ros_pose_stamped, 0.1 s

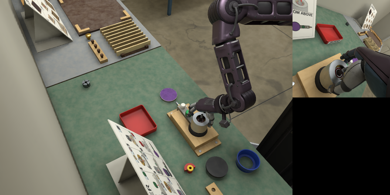R 448 -191 103, 1 0 -100, 41 -91 0, 66, tips 13 2 105, 20 85 105, 5 77 106, -8 34 56, -18 33 50. Base. Camera 873 152 861, -31 -54 -78, -87 50 0
pose: {position: {x: 0.4481, y: -0.1911, z: 0.1025}, orientation: {x: -0.978, y: -0.208, z: -0.007, w: 0.000}}
gripper: {position: 0.0665}
thumb: {thumb_x: 0.0126, thumb_y: 0.0018, thumb_z: 0.1046}
index: {index_x: 0.0199, index_y: 0.0852, index_z: 0.1054}
middle: {middle_x: 0.0054, middle_y: 0.0766, middle_z: 0.1056}
ring: {ring_x: -0.0082, ring_y: 0.0337, ring_z: 0.0555}
little: {little_x: -0.0180, little_y: 0.0329, little_z: 0.0500}
base: {forward: 0.0000, left: 0.0000, turn_left: 0.000}

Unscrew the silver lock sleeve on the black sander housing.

pose: {position: {x: 0.4477, y: -0.1910, z: 0.1029}, orientation: {x: -0.980, y: -0.198, z: -0.001, w: 0.001}}
gripper: {position: 0.0610}
thumb: {thumb_x: 0.0126, thumb_y: 0.0052, thumb_z: 0.1046}
index: {index_x: 0.0199, index_y: 0.0822, index_z: 0.1054}
middle: {middle_x: 0.0054, middle_y: 0.0747, middle_z: 0.1055}
ring: {ring_x: -0.0082, ring_y: 0.0338, ring_z: 0.0550}
little: {little_x: -0.0175, little_y: 0.0333, little_z: 0.0491}
base: {forward: 0.0000, left: -0.0002, turn_left: 0.000}
